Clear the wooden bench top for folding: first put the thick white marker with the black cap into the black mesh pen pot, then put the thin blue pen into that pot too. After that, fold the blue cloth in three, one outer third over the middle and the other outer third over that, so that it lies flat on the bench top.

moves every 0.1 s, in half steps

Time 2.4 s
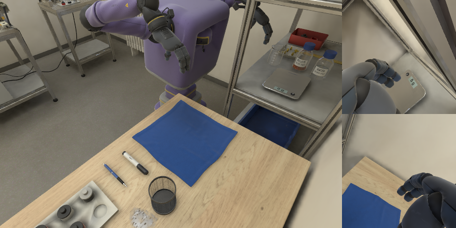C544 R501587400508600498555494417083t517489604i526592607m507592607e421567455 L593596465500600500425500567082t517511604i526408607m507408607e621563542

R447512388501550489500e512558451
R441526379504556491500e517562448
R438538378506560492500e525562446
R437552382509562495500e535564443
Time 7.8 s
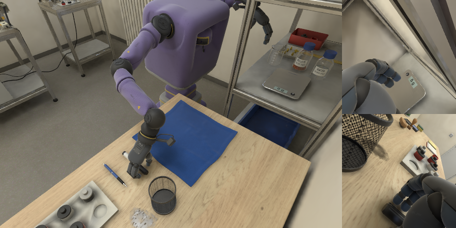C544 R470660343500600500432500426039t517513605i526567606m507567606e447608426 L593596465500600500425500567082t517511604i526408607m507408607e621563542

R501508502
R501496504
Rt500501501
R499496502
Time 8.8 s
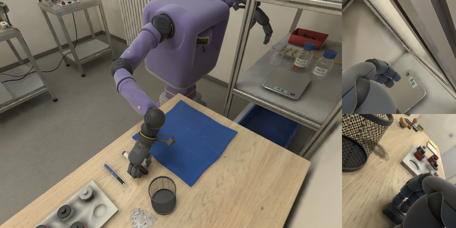C544 R470660343500600500432500426031t517517605i526564606m507564606e447608426 L593596465500600500425500567082t517511604i526408607m507408607e621563542

Rt500504500i500496500m500496500
Rt500503500i500496500m500496500
Rt500503500i500496500m500496500
Rt500504500i500496500m500496500
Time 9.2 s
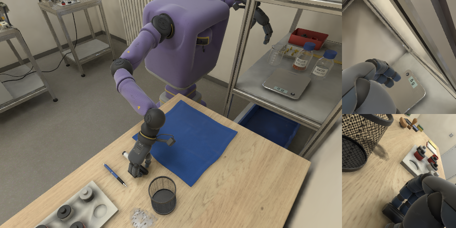C544 R470660343500600500432500426024t517520605i526559606m507559606e447608426 L593596466500600500425500567082t517511604i526408607m507408607e621563542

Ri500496500m500496500
Rt500504500i500496500m500496500
Rt500504500i500496500m500496500
Rt500499500i500496500m500496500
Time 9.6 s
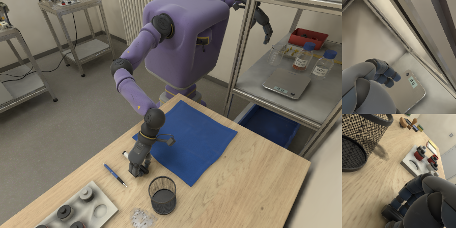C544 R470660343500600500432500426018t517522606i526555606m507555606e447608426 L593596466500600500425500567082t517511604i526408607m507408607e621563542

Rt500501500i500500501m500501500
Rt500508498i500496498m500499499
Rt501516495i500492496m500497498
Rt502521493i500488494m500494497
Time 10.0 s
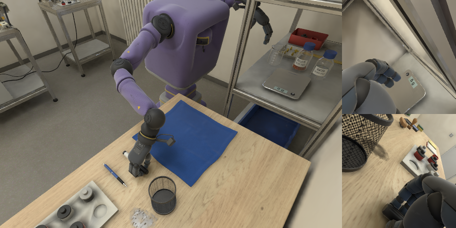C544 R470660343500600500432500426013t517526605i526554606m507554606e447608426 L593596465500600500425500567082t517511604i526408607m507408607e621563542

Rt502518494i500488495m500494498
Ri500488495m500494498
hold
hold
R501482502
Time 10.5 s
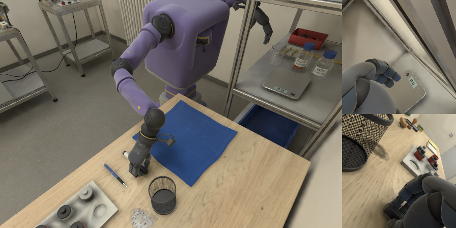C544 R470660343500600500432500426012t517526605i526554605m507554605e447608426 L593596465500600500425500567082t517511604i526408607m507408607e621563542

R501466502499500498500
R504442499494500493500
R507426494489500490500
R509416487485500483500
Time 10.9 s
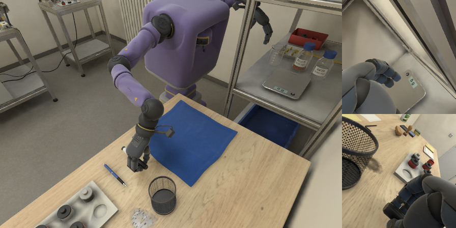C544 R471647341505600495432500426012t517526605i526554605m507554605e445605427 L593596466500600500425500567082t517511604i526408607m507408607e621563542

R514416482479500477500
R516418481476500473500
R518418481476500471500
R515418479476500471500
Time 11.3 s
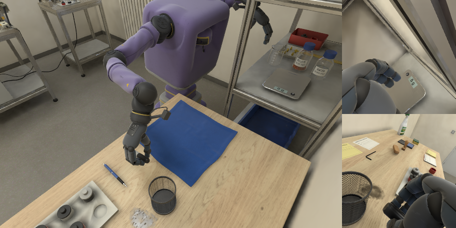C544 R475630336525594478432501426012t517526605i526554605m507554605e441600428 L593596466500600500425500567082t517511604i526408607m507408607e621563542

R517418479474500474500
R517420479474500474500
R517424479474500472500
R517438477474500472500
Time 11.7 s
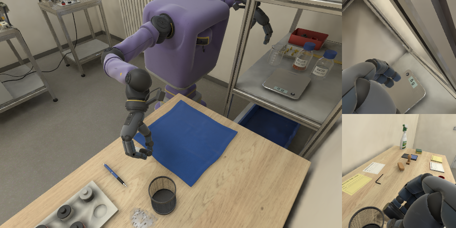C544 R479613330543581461432500426012t517526605i526554605m507554605e440598429 L593596465500600500425500567082t517511604i526408607m507408607e621563542

R520456476474500472500
R520474474476500471500
R520484474474500472500
R522490473474500474500
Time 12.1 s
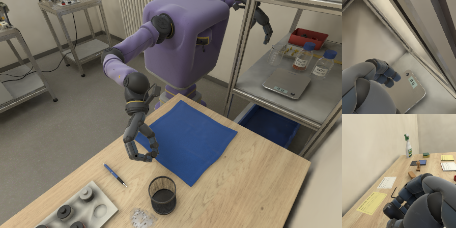C544 R484608323558562447433500426012t517526605i526554605m507554605e439598429 L593596465500600500425500567082t517511604i526408607m507408607e621563542

R522492473474500474500
R522492475474500472500
R522492475476500473500
R520492476477500475500e524520487
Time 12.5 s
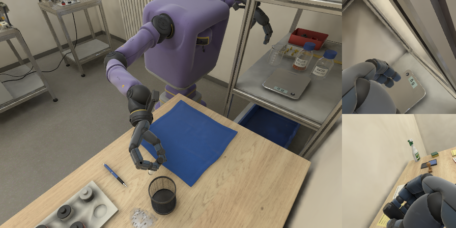C544 R489606316568539438433500426012t517526605i526554605m507554605e442602428 L593596466500600500425500567082t517511604i526408607m507408607e621563542

R519492478479500477500
R515492486483500484500
R509496494489500490500
hold
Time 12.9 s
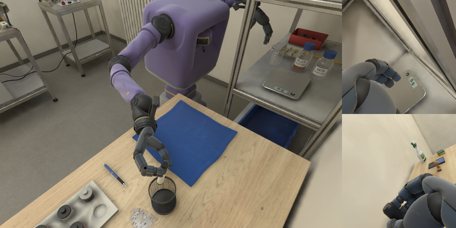C544 R492605313572525435433500426012t517526605i526554605m507554605e445605426 L593596465500600500425500567082t517511604i526408607m507408607e621563542

R499496504499500498500
hold
hold
R499510504498500501500
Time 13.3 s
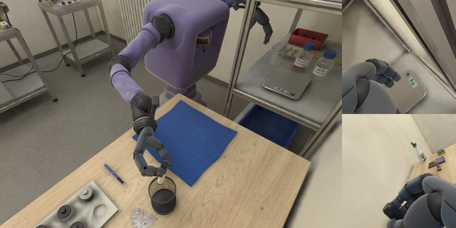C544 R492605313572524435433500426012t517526605i526554605m507554605e445605426 L593596466500600500425500567082t517511604i526408607m507408607e621563542

R499528504
R497550505
R496564507
R494572510
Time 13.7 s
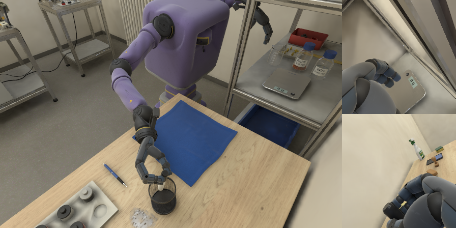C544 R491618313572524435433500426012t517526605i526554605m507554605e445609427 L593596465500600500425500567082t517511604i526408607m507408607e621563542

R494570510
R496558507
R498546507
R500530506e514534505
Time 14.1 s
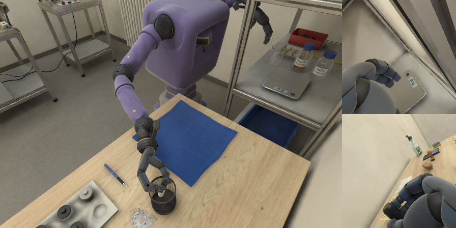C544 R491630313572524435433500426012t517526605i526554605m507554605e446616428 L593596465500600500425500567082t517511604i526408607m507408607e621563542

R500518506
R499506504
R499498504
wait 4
R499498504
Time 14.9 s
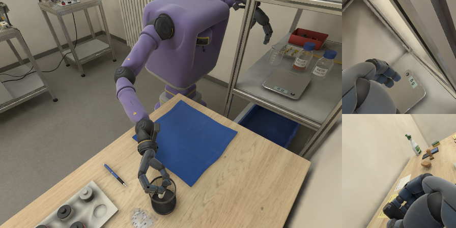C544 R490632314572524435433500426012t517526605i526554605m507554605e447619429 L593596465500600500425500567082t517511604i526408607m507408607e621563542

R499504504
R501508504
R501506504
R499506504
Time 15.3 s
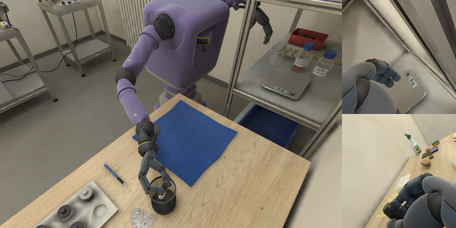C544 R491634313572524435433500426012t517526605i526554605m507554605e448620429 L593596465500600500425500567082t517511604i526408607m507408607e621563542

R499508504
R499496504t500516495m500494498
hold
hold
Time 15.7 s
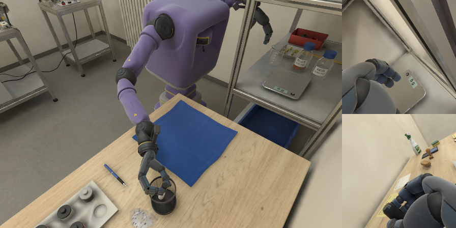C544 R490634313572524435433500426012t517526605i526554605m507554605e448621429 L593596465500600500425500567082t517511604i526408607m507408607e621563542

hold
hold
hold
Rt501514496i500490496m500495498
Rt500506499i500496499m500498500
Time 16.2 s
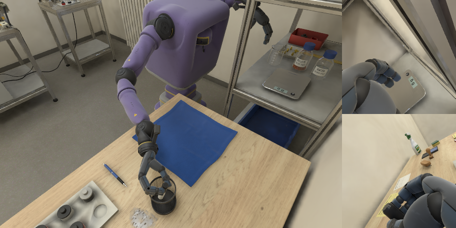C544 R490634313572524435433500426013t517526605i526554605m507554605e448620429 L593596466500600500425500567082t517511604i526408607m507408607e621563542

Rt500499500i500501500m500501500
Rt500497500i500503500m500503500
Rt500496500i500505500m500505500
Rt500492500i500509500m500509500
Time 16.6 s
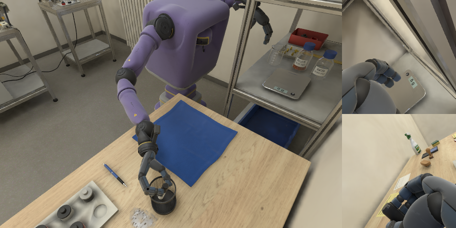C544 R490634313572524435433500426020t517522605i526558606m507558606e448621429 L593596465500600500425500567082t517511604i526408607m507408607e621563542

hold
hold
hold
Ri500501501m500501501
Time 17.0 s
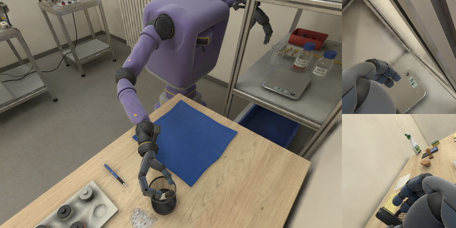C544 R490634313572524435433500426033t517516605i526565606m507565606e448621429 L593596465500600500425500567082t517511604i526408607m507408607e621563542

hold
hold
R494484510t500501500i500499500
R486472516t500506500i500496499m500498500e479490508
R471462524502502501500t500503501i500496500m500496500e464476512
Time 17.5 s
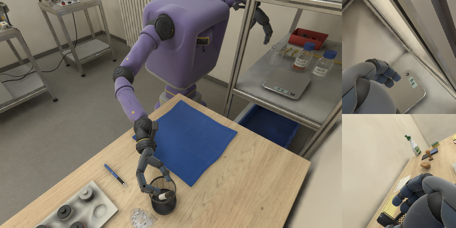C544 R489631315572524435433500426030t517519605i526564607m507564607e446619430 L593596465500600500425500567082t517511604i526408607m507408607e621563542

R461456531504502501500t500507499i500494498m500497499e451460517
R464462528505500503500t500501500i500498500m500499500
R473482522505498505500t500499500
R476492517508498506500
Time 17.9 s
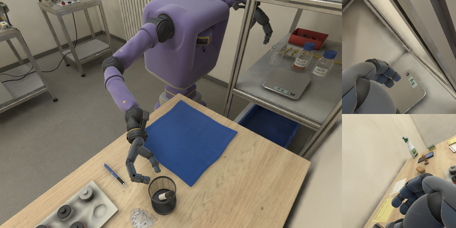C544 R482625320571529436433501426025t517520605i526561606m507561606e436609433 L593596466500600500425500567082t517511604i526408607m507408607e621563542

R478492518508498506500e483464505
R478490520508500506500e484488509
R472500520511500510500e483502515
R466504519516498512500e485500512
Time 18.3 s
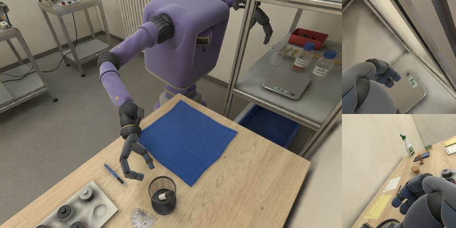C544 R477626323570538439433503425027t517519605i526561607m507561607e432605435 L593596465500600500425500567082t517511604i526408607m507408607e621563542

R464506520518496514500
R460512521522496519500
R456516522527496522500
R453518525529496523500
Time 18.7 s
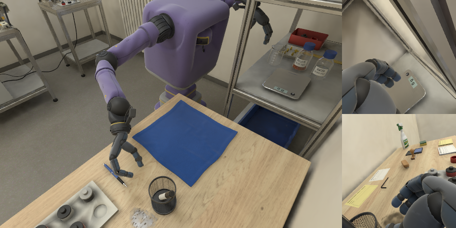C544 R469630327565558450435507424027t517519605i526561607m507561607e429606438 L593596465500600500425500567082t517511604i526408607m507408607e621563542

R453518525529494523500
R453518525528494521500
R453518525527496522500
R453516525527496522500
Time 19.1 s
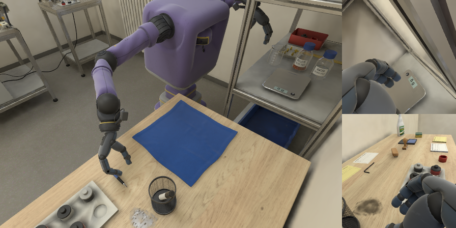C544 R458636332555576466436513424027t517519605i526561607m507561607e429606439 L593596465500600500425500567082t517511604i526408607m507408607e621563542

R451514526529496523500
R449512526529496523500
R447512527529496523500
R447512527528496521500
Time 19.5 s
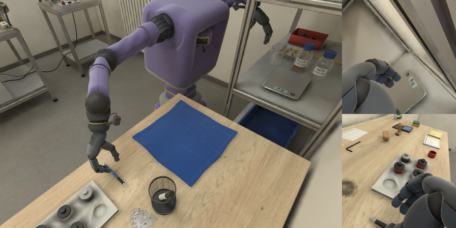C544 R447640337542590487436519425027t517519605i526561607m507561607e430603437 L593596465500600500425500567082t517511604i526408607m507408607e621563542

R448512524527496522500
R452516523527496522500
R456522522529494523500
R462524520527496522500
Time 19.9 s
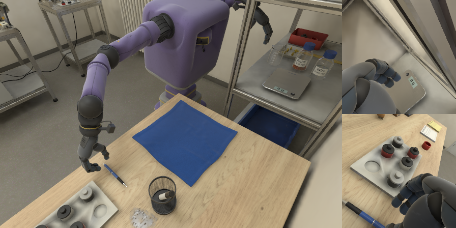C544 R436646342527596508436524427027t517519605i526561607m507561607e434597433 L593596466500600500425500567082t517511604i526408607m507408607e621563542

R469522516522498519500
R479518514516498514500
R488510509511498510500
hold
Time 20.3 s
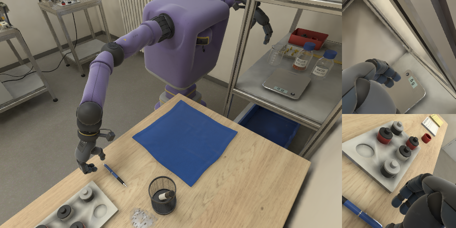C544 R432650344518597519434526429027t517519605i526561607m507561607e440592429 L593596465500600500425500567082t517511604i526408607m507408607e621563542

hold
hold
hold
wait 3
R502496508
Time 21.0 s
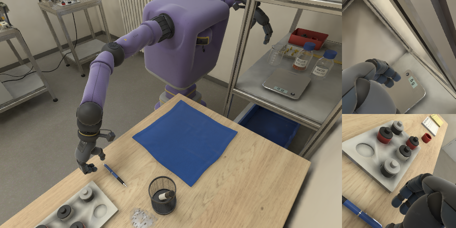C544 R432650344518597519434526429027t517519605i526561607m507561607e441592428 L593596465500600500425500567082t517511604i526408607m507408607e621563542

hold
hold
hold
Rt500488500i500495501m500495501
Rt501485501i500490497m500490497
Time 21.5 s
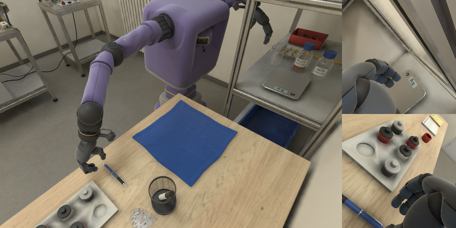C544 R433650344518597519434526429029t517514606i526559607m507559607e440592429 L593596465500600500425500567082t517511604i526408607m507408607e621563542

Rt501486501i500490497m500490497
Rt501490500i500490496m500490496
Rt500492500i500491497m500491497
Rt499493499i500492497m500492497
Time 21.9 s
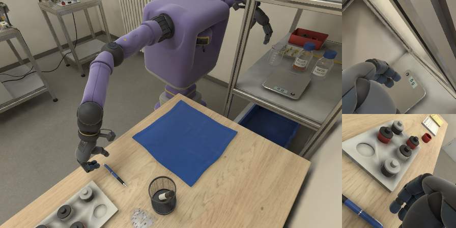C544 R433650344518597519434526429030t517501606i526547603m507547603e440592429 L593596465500600500425500567082t517511604i526408607m507408607e621563542

Rt499494499i500492497m500492497
Rt499495499i500493497m500493497
Ri500494498m500494498
Rt500498500
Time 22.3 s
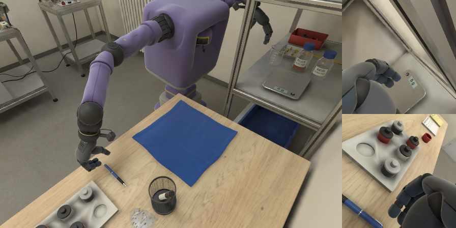C544 R433650344518597519434526429028t517495605i526538600m507538600e440592429 L593596465500600500425500567082t517511604i526408607m507408607e621563542

hold
hold
R503516495500498500500
R505534486500496500500
R505538488
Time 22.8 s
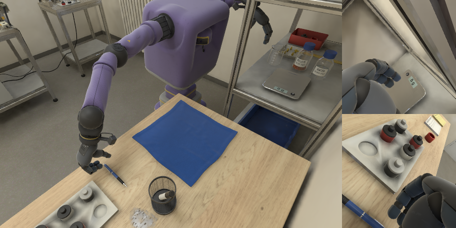C544 R433655342517596520435526428027t517495606i526537599m507537599e446593426 L593596466500600500425500567082t517511604i526408607m507408607e621563542

R503530495
R501516502498500501500
hold
hold
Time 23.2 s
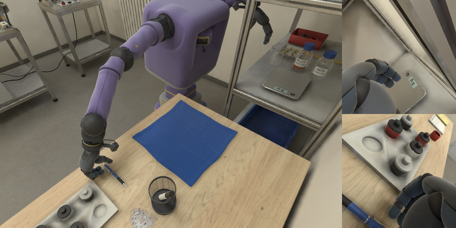C544 R434660341517597519436526428027t517495606i526537599m507537599e450595423 L593596466500600500425500567082t517511604i526408607m507408607e621563542

hold
hold
R502500506
R502504506e519502493
R503508505e528498488
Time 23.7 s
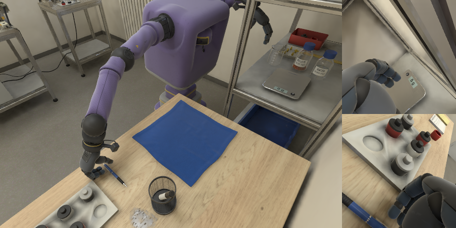C544 R434661341517597520436526428027t517495606i526537599m507537599e452595423 L593596466500600500425500567082t517511604i526408607m507408607e621563542

R502506506e528496488
R500502506e517500493
R500502506e512504497
R500502506e504504501
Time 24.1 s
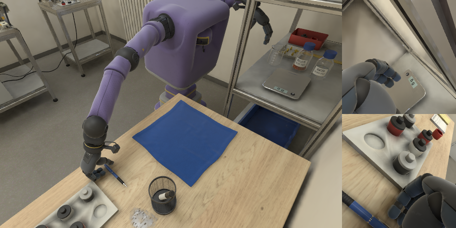C544 R434663341517597519435526428027t517495606i526537599m507537599e456594421 L593596465500600500425500567082t517511604i526408607m507408607e621563542

Re502502501
R500498506i500501500
Ri500502501
Ri500503501m500501500
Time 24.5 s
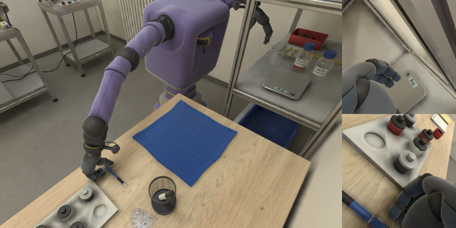C544 R434664341517597519435526428027t517495606i526537599m507537599e455594421 L593596466500600500425500567082t517511604i526408607m507408607e621564542

hold
Rt500504500i500504501
Rt499512501i500504502m500501501
Rt499521501i500504503
Rt499521501i500504504m500500502
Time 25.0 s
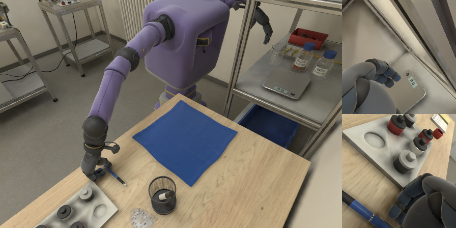C544 R434664341517597519436526428014t516509607i526538599m507538599e455594421 L593596466500600500425500567082t517511604i526408607m507408607e621564542

Rt501519499m500499501
R500498506t501521497i500503503m500498501
Rt502521496m500497500
Rt502521495i500501501m500495498
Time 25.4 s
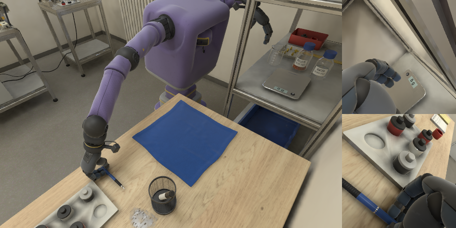C544 R434663341518597519436526428005t516519606i526539601m507539601e455594421 L593596466500600500425500567082t517511604i526408607m507408607e621564542

Rt502521494i500500498m500493495
hold
Rt501519495i500499498m500492494
hold
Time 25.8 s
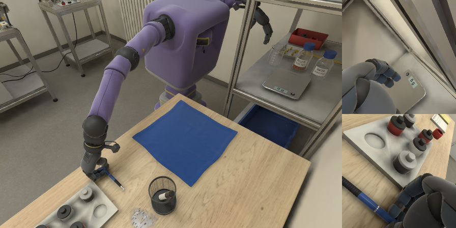C544 R434663341518596519436526428004t516520606i526539600m507539600e455594421 L593596466500600500425500567082t517511604i526408607m507408607e621564542

hold
R499490504
R499474504499498502500
R508452500498494507500
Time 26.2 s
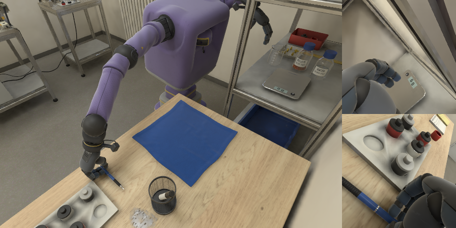C544 R434660341516597519436525427004t516520606i526540600m507540600e455591422 L593596465500600500425500567082t517511604i526408607m507408607e621564542

R516434500497490511500
R526430495496484516500e504446507
R531436492495478522500
R532440489495476526500
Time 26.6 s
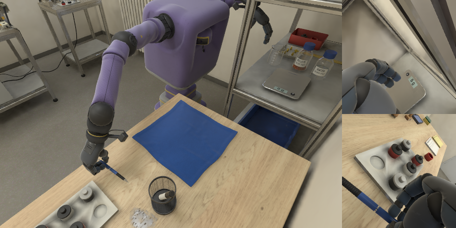C544 R439646339500598517444514419004t516520606i526540600m507540600e455580423 L593596466500600500425500567082t517511604i526408607m507408607e621563542

R532442489495476526500
R534440489495476526500
R535442491495474526500
R535442491495474526500
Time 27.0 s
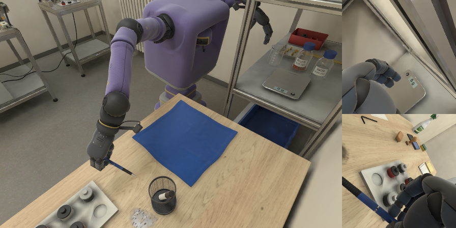C544 R445635336477597511458501409004t516520606i526540600m507540600e462569424 L593596465500600500425500567082t517511604i526408607m507408607e621563542

R533444491495476526500
R532444489494476524500e543468505
R532444489494474524500
R533444491495474526500
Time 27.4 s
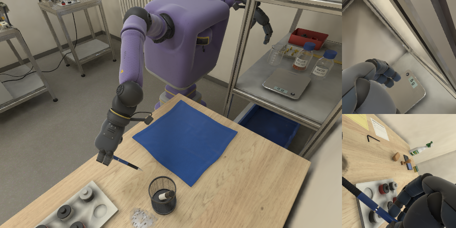C544 R452623332458591501477490403004t516520606i526540600m507540600e470561426 L593596465500600500425500567082t517511604i526408607m507408607e621563542

R533444491495476526500
R533446491495476526500e520482507
R530450490495476526500e511486510
R530460490494476524500e511492503
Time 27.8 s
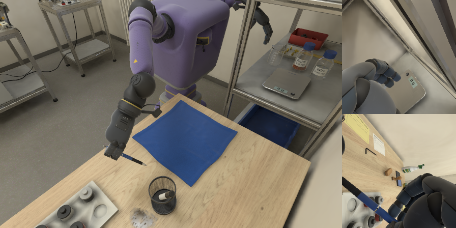C544 R458612329442581488497484401004t516520606i526540600m507540600e475556428 L593596466500600500425500567082t517511604i526408607m507408607e621563542

R534470489494476524500e515496502
R536482488495476526500e518502497
R536488488495474526500e517504495
R536492488495474526500e517506495
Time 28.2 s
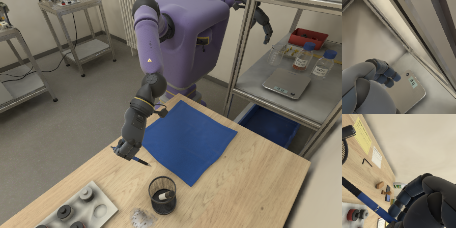C544 R466609325431567473520481404004t516520606i526540600m507540600e478555428 L593596465500600500425500567082t517511604i526408607m507408607e621563542

R536494488495474526500e513510494
R536494488495476526500e509512494
R534494489495476526500e504514491
R534494489494474524500e501514489
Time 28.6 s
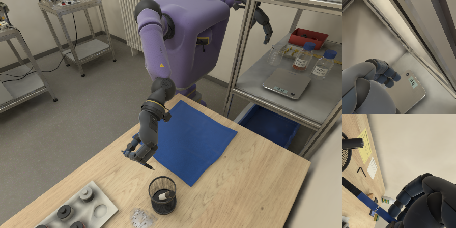C544 R473608321426551457540484410004t516520606i526540600m507540600e479556427 L593596465500600500425500567082t517511604i526408607m507408607e621563542

R534496489494474524500e499516490
R536494488495474526500e497518490
R536494486495474526500e495522489
R534494487495474526500e493522489
